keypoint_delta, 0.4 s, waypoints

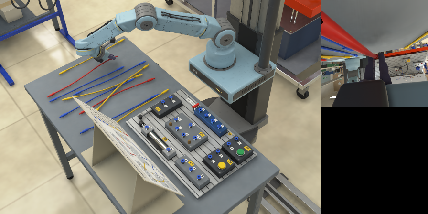R -313 1355 1577, 55 72 42, -61 0 79, 9. Base. Camera 1398, -4 74 67, 100 5 0

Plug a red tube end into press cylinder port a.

R540392510424554450435554437
